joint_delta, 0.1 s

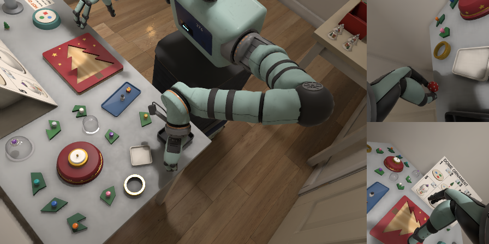R joints 132 72 -66 132 -129 117 -129, 459 -111 198, 0 0 -100, 100 0 0, 81, tips 13 -10 103, 18 89 104, 3 90 105. L joints -34 136 55 122 109 -102 134, 498 317 35, -19 17 -97, -76 -64 4, 3, tips 13 -29 104, 14 -51 105, 5 -38 53. Torso joints 77. Base. Camera 754 443 725, -45 -26 -85, -74 64 20

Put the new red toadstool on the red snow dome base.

L496440520520459561440497t501490497i501510497m500500500 B500500500
